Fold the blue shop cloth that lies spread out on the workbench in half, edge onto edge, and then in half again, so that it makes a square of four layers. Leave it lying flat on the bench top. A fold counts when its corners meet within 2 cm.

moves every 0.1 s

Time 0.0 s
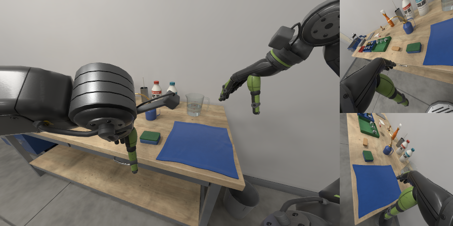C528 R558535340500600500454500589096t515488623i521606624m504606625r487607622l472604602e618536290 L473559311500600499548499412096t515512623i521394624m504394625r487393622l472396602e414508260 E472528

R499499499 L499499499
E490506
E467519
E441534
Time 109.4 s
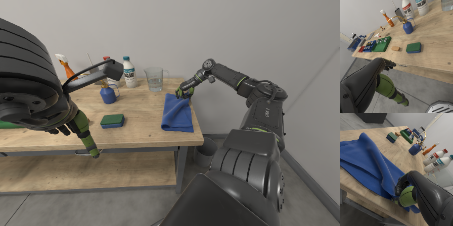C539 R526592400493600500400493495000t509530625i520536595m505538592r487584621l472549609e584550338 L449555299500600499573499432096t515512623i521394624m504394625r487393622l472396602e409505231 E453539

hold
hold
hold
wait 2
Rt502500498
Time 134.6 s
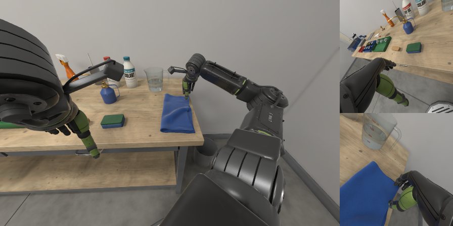C539 R526583404502600497500503600047t515517625i521576626m504581626r488576622l473579609e586551337 L449555299500600499573499432096t515512623i521394624m504394625r487393622l472396602e409505231 E453539

R494500530497504502500t500502500i500498500m500495500e482466510
R497499514t500507499i500495499m500499499
R499499502t501524494i499487497m500494498
Rt499500500i500501500m500498500
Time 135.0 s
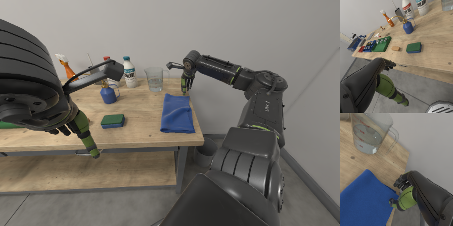C539 R525583412500600493504507600038t515521624i521572625m504576625r488575622l473577609e581542340 L449555299500600499573499432096t515512623i521394624m504394625r487393622l472396602e410505231 E453539

Rt500494501
Ri500507501
R498499500501499500500t500491500i500506500m500505500r500504500l500504500
R489500505503494500500t500485500i500513500m500514500r500513500l500512500
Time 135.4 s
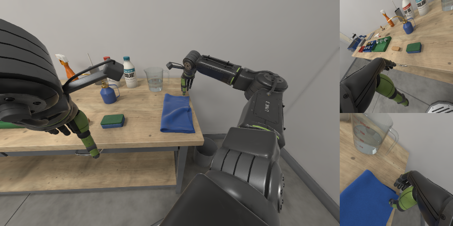C539 R524583413500600495503505600041t515519624i521575625m504575625r488576622l473578609e581542340 L449555299500600499573499432096t515512623i521394624m504394625r487393622l472396602e409505231 E453539

R481502508505487500500
R485501506504473500500m500508500
R495499501502461501500t500497500l500502500
R500497499501456501500i500501500
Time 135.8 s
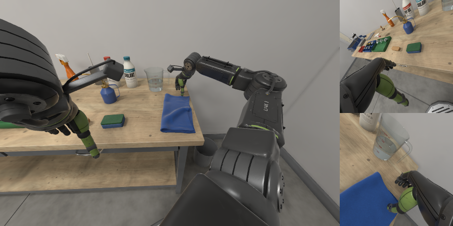C539 R519584415501600499466501594065t515506624i521587625m504587625r488588622l473589609e581543340 L449555299500600499573499432096t515512623i521394624m504394625r487393622l472396602e410505231 E453539

R501497499501457501500
R500498499501458501500
R500498499501458501500
R499497499501458500500
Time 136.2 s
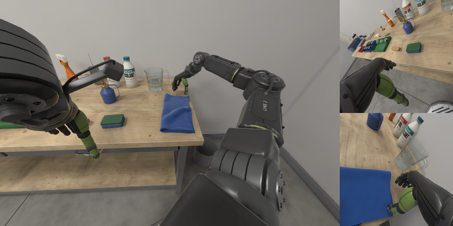C539 R519584416501600499416501555066t515506624i521587625m504587625r488588622l473589609e579542341 L449555299500600499573499432096t515512623i521394624m504394625r487393622l472396602e409505231 E453539

R499498499501457500500
R498498499501456501500
R494503501503469503500
R490508504506488504500
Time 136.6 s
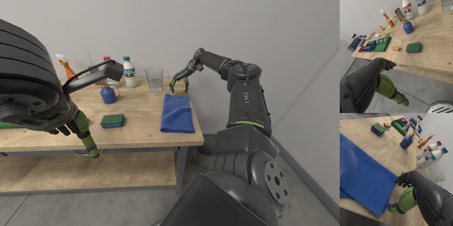C539 R518585416499600501400499500066t515506624i521587625m504587625r488588622l473588609e564537348 L449555299500600499573499432096t515512623i521394624m504394625r487393622l472396602e410505231 E453539

R494507503505498503500
hold
hold
hold
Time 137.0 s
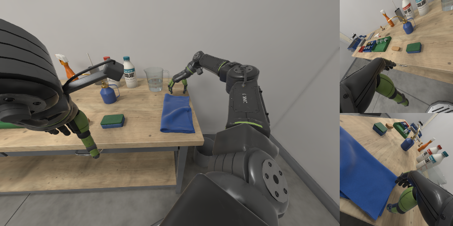C539 R517587417497600505400497498066t515506624i521587625m504587625r488588622l473588609e564538348 L449555299500600499573499432096t515512623i521394624m504394625r487393622l472396602e409505231 E453539

Rt499496500
Rt497486500
hold
Rt498491499
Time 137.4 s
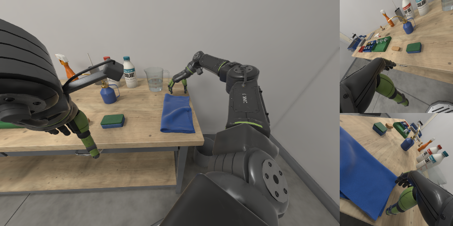C539 R517587417497600505400497498078t513494625i521587625m504587625r488588622l473588609e564538348 L449555299500600499573499432096t515512623i521394624m504394625r487393622l472396602e409505231 E453539

hold
hold
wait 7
R502506497500499500500
R504514497500498500500
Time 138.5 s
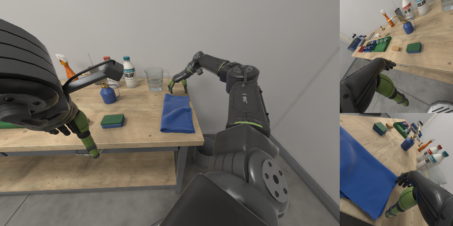C539 R517588417497600505400497498080t512492624i521587625m504587625r488588622l473588609e564539348 L449555299500600499573499432096t515512623i521394624m504394625r487393622l472396602e409505231 E453539

R504517497
R501514497
R500508497
hold
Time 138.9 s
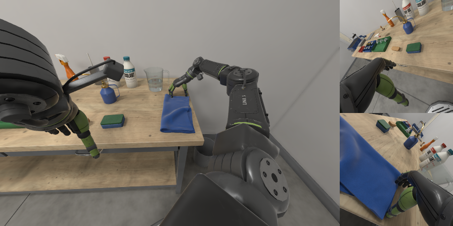C539 R518594417496600505400496497081t512491624i521587625m504587625r488588622l473588609e565541348 L449555299500600499573499432096t515512623i521394624m504394625r487393622l472396602e409505231 E453539

hold
hold
Ri500508500m500508500
Ri500506501m500517500
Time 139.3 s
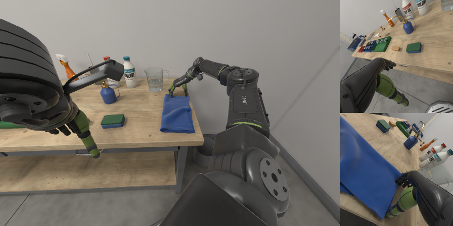C539 R518594417496600505400496497082t511491624i521588625m504588625r488588622l473588609e565541348 L449555299500600499573499432096t515512623i521394624m504394625r487393622l472396602e409505232 E453539

Ri500506500
Ri500506500m500511500
Ri500507500m500505500
hold
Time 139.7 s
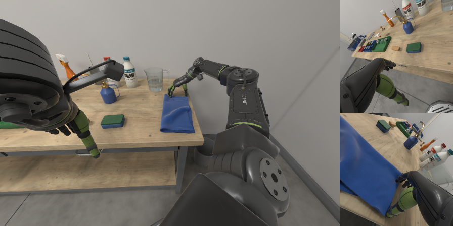C539 R518594417496600505400496496091t511492624i520593626m504603626r488588622l473588609e565541348 L449555299500600499573499432096t515512623i521394624m504394625r487393622l472396602e409505232 E453539

R500502498500500500500i501508499
Ri501509498
Ri501510498
Ri501508498
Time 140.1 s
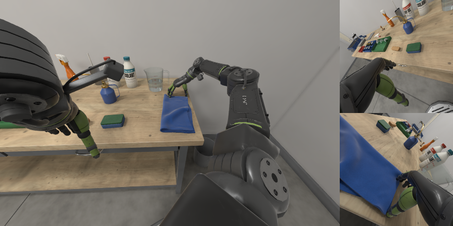C539 R518594417496600505400496496096t511492624i521603625m504604626r488588622l473588609e566541348 L449555299500600499573499432096t515512623i521394624m504394625r487393622l472396602e409505232 E453539

Ri500506498
Ri500505498
hold
R500501499
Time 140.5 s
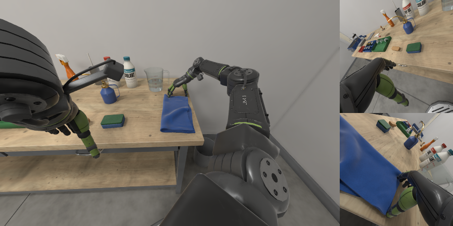C539 R518594417496600506400497496096t511492624i521608623m504604626r488588622l473588609e566541348 L449555299500600499573499432096t515512623i521394624m504394625r487393622l472396602e409505232 E453539

Ri501507497m500511498
Ri502511495m500513498
Rm500512498
hold
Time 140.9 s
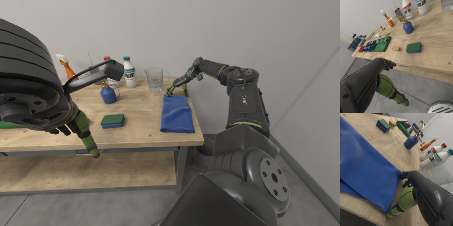C539 R518594417497600505400497496096t511491624i523618619m504617624r488588622l473588609e566541348 L449555299500600499573499432096t515512623i521394624m504394625r487393622l472396602e410505232 E453539

hold
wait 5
R501479499497500498500t504513501i498471507m500477502r500488500l500490500
R501461499495503496500
R499468498496518498500t503511500i499476504r500490500l500491499
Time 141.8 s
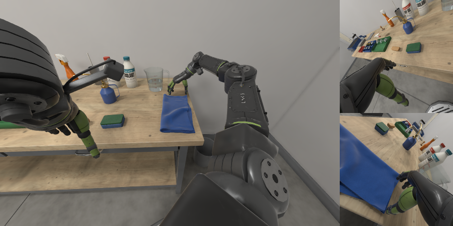C539 R518586417500600502400500498081t514501625i521596625m504600626r488579622l473580610e562538348 L449555299500600499573499432096t515512623i521394624m504394625r487393622l472396602e409505231 E453539

R501488497498534499500t501508500i500486501m500489500r500496500l500499499
R503498497499541500500t500510500i500487501m500488500l500499500
R501498498500542500500t500511500i500488500m500488500
R499498499500542500500t500510500i500496500m500488500e523513488
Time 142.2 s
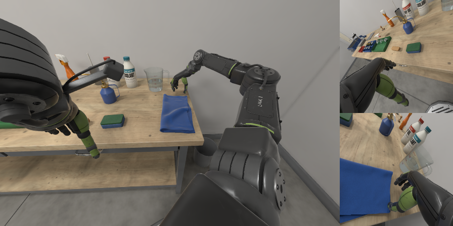C539 R518584416501600500411501545058t515511625i521580626m504587626r488575622l473578609e577539342 L449555299500600499573499432096t515512623i521394624m504394625r487393622l472396602e409505231 E453539

R498498499500542501500t500501499i500498499m500499499r500501500l500501500
R499499499500543500500t501519496i499487498m500494499r499500500l500499500
R500499498500544500500t500501500i500499500m500497500
R501499498500546500500t501517497i500492499m500493499l500499500
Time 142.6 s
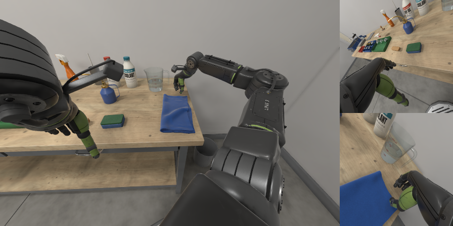C539 R518584416500600500463500593033t516526623i521570625m504578625r487575622l473577609e580540340 L449555299500600499573499432096t515512623i521394624m504394625r487393622l472396602e409505231 E453539

R508498493498538499500t499494501i500504500m500497500
R518497485495524499500i500502501r501500500
R519497485495512500500i500505501
R511498491t500496501
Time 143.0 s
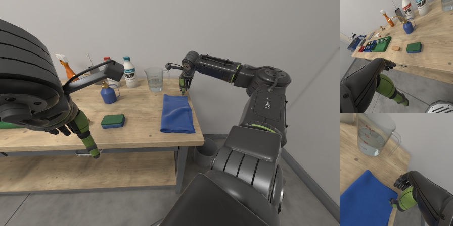C539 R523583412500600495502505600039t515521624i521574626m504575625r488575622l473577609e581539339 L449555299500600499573499432096t515512623i521394624m504394625r487393622l472396602e410505232 E453539

hold
hold
hold
hold
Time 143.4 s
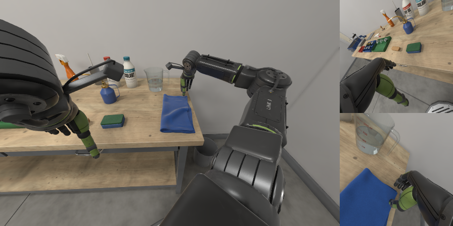C539 R524583411500600494502506600040t515519625i521575626m504575625r488575622l473577609e581539339 L449555299500600499573499432096t515512623i521394624m504394625r487393622l472396602e409505231 E453539

R491507503e492494504
R482515508e483487508
R477518510
R479517509
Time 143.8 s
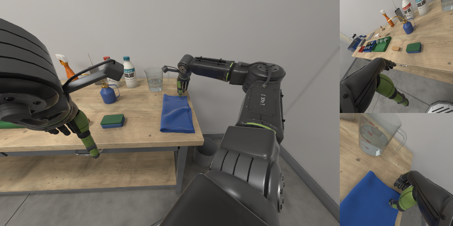C539 R518588415500600494502506600040t515519625i521575626m504575625r488575622l473577609e575534342 L449555299500600499573499432096t515512623i521394624m504394625r487393622l472396602e409505231 E453539

R487517504
R496514500
R501508499
hold
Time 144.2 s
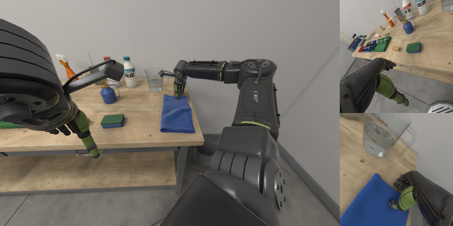C539 R514593416500600495502505600041t514519624i521575625m504575625r488575622l473577609e571533344 L449555299500600499573499432096t515512623i521394624m504394625r487393622l472396602e410505232 E453539

Rt501500500
Ri500499500
Rt501506500i500495500m500496500r500495500l500496500
R501504498t501505500i500495500
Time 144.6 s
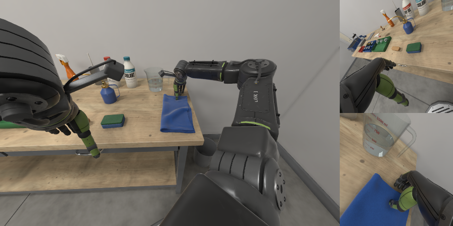C539 R514593417500600495502505600040t514519624i521574625m504574625r488574622l473576609e571533344 L449555299500600499573499432096t515512623i521394624m504394625r487393622l472396602e410505232 E453539

Ri500495500m500496500r500495500l500496500
Rt501500500i500495500m500496501r500495500l500496500
Ri500495500m500496501r500495500l500496500
Ri500495500m500495500r500495500l500495500
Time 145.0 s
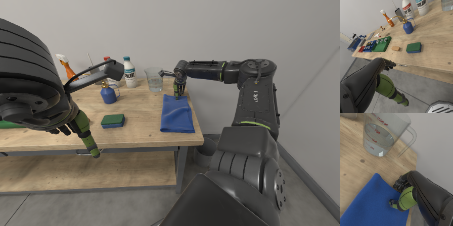C539 R514594416500600494502506600033t514520624i521567626m504569626r488567622l473570609e571533344 L449555299500600499573499432096t515512623i521394624m504394625r487393622l472396602e410505232 E453539

Ri500494500m500494500r500495500l500495500
Ri500495500m500494500r500495500l500495500
Ri500494500m500495500r500495500l500494500
Ri500494500m500494500r500494500l500494500
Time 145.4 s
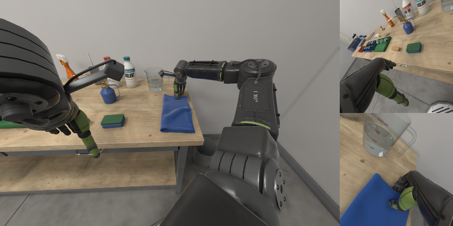C539 R514594416500600494502506600027t514519624i521561626m504562626r488561622l473564609e571533344 L449555299500600499573499432096t515512623i521394624m504394625r487393622l472396602e410505232 E453539

Ri500494500m500494500r500494500l500494500
Ri500494500m500494500r500494500l500494500
Ri500494499m500494499r500494500l500494500
Ri500493499m500494499r500494500l500494500
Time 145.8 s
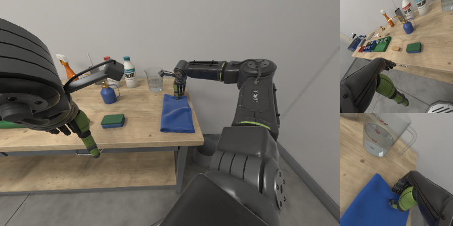C539 R514594416500600494502506600020t514519624i521553626m504555626r488554622l472556610e571533344 L449555299500600499573499432096t515512623i521394624m504394625r487393622l472396602e410505232 E453539

Ri500494499m500494500r500494499l500494500
Ri500495499m500495500r500495499l500495500
Rt501504500i500498499m500497500
Rt502523495i499491496m500496497
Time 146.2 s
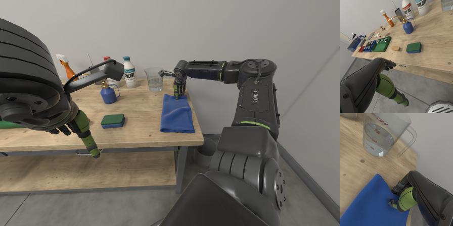C539 R514594416500600494502506600013t514520624i521547625m504549626r488547621l472550610e571533344 L449555299500600499573499432096t515512623i521394624m504394625r487393622l472396602e410505232 E453539

Rt505540487i498483492m501492495
Rt507550478i497480488m501488493
R502504499m501488494
Rt507546478m501487494
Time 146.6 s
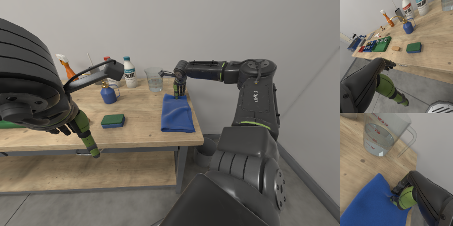C538 R514594416500600494502506600003t515528624i521545624m505547625r488547621l472549610e571533344 L449555299500600499573499432096t515512623i521394624m504394625r487393622l472396602e410505232 E453539

R502504499t506546477
R501504498
Rt507546476
R502504498
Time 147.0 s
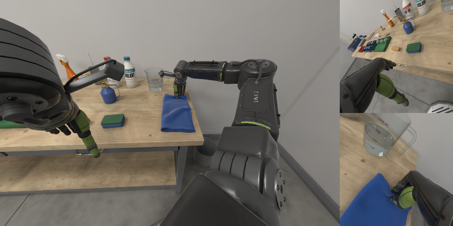C539 R514594416500600494502506600002t514530624i521546624m503547626r488547621l472549610e571533344 L449555299500600499573499432096t515512623i521394624m504394625r487393622l472396602e410505232 E453539

hold
R502504498
R502504497t507546476
hold
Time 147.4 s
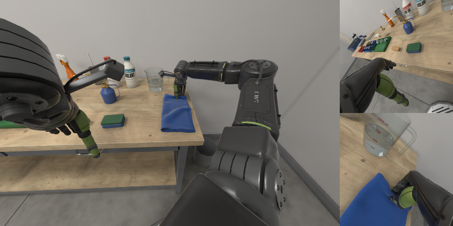C539 R514593416500600495502505600002t515530624i521547625m503547626r488547621l472549610e572533344 L449555299500600499573499432096t515512623i521394624m504394625r487393622l472396602e410505232 E453539

R502504497
Ri496476486
R501504497
hold
R502503496
R502495493
R501484488
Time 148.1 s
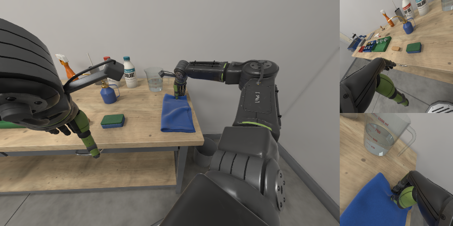C539 R515593414500600494502506600001t515531624i521547625m503547626r488547621l472549610e573533343 L449555299500600499573499432096t515512623i521394624m504394625r487393622l472396602e410505232 E453539

R499470479502499498500
R498460469504499496500
R498460461505500496500
R499466461505500496500
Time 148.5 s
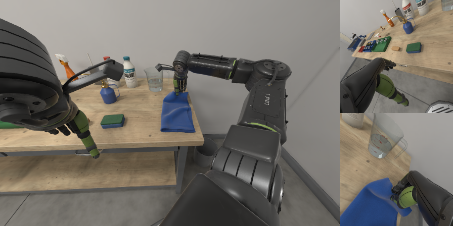C539 R514579403504600500502500600001t515531624i521547625m503548626r488547621l472549610e578533339 L449555299500600499573499432096t515512623i521394624m504394625r487393622l472396602e409505231 E453539

R500480475
R500492491
hold
hold
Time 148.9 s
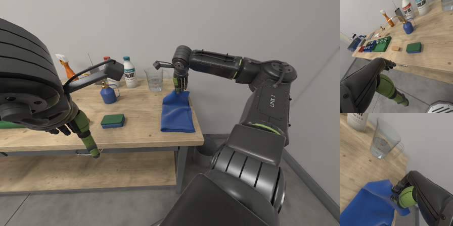C539 R514574397506600502501498600001t515531624i521547625m503548626r488547621l472549610e580533338 L449555299500600499573499432096t515512623i521394624m504394625r487393622l472396602e410505232 E453539

hold
hold
hold
hold
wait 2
